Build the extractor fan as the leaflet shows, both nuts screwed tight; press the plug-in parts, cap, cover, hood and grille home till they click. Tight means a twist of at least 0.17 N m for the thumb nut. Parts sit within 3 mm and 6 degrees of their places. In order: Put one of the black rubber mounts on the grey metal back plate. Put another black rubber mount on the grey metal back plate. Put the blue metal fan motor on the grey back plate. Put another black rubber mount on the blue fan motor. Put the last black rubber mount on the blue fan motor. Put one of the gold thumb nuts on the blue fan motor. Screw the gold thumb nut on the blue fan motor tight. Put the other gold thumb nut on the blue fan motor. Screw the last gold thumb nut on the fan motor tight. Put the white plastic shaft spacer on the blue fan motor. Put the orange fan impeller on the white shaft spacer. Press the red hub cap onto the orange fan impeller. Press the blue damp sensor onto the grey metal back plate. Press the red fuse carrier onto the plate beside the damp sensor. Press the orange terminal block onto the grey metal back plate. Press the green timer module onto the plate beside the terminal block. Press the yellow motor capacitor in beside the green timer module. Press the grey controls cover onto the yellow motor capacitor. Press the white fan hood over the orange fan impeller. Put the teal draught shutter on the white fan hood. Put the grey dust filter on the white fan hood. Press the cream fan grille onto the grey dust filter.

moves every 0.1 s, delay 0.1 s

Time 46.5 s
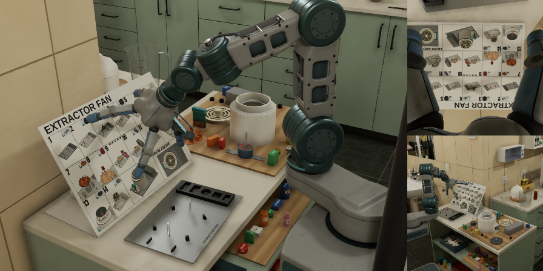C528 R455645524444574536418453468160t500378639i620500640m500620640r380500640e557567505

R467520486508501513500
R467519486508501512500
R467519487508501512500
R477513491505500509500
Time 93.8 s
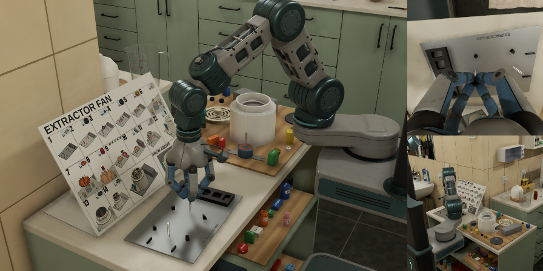C528 R490680513500600500402500481012t500485657i515500657m500516657r484500657e544578544

R500501500
R500502500
R500502500
R500502500
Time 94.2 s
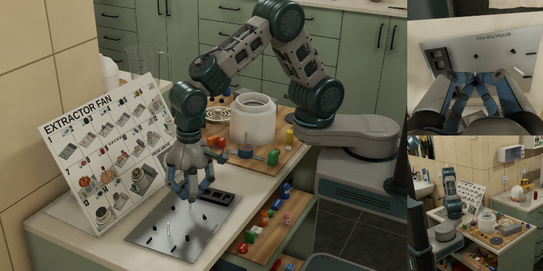C528 R490680513500600500402500481012t500485657i515500657m500516657r484500657e544578544

R500502500t500509495m499486492
R500502500
R500502500
R500503500
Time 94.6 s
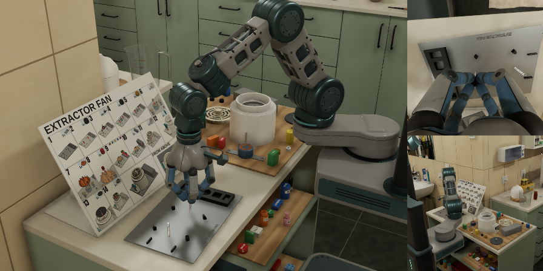C528 R490681513500600500402500481012t500485657i515500657m500516657r484500657e543578544

R500500500
hold
hold
hold
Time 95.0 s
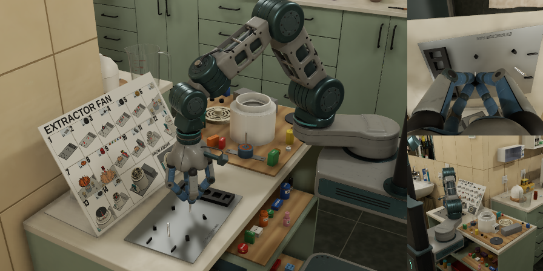C528 R490681513500600500402500481012t500485657i515500657m500516657r484500657e543578544

hold
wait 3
R500501500
R500502500
hold
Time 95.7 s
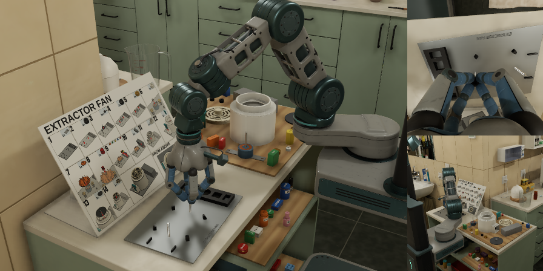C528 R490681513500600500402500481012t500485657i515500657m500516657r484500657e543578544

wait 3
R501500499
hold
R499499500
hold
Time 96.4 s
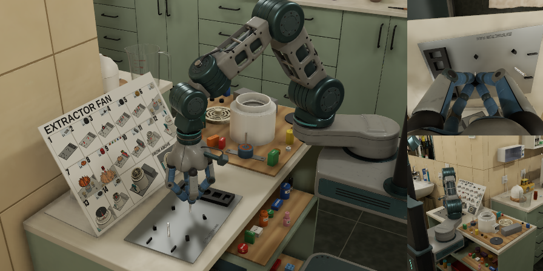C528 R490681513500600500402500481012t500485657i515500657m500516657r484500657e543578544

hold
R500501500
hold
R500502500
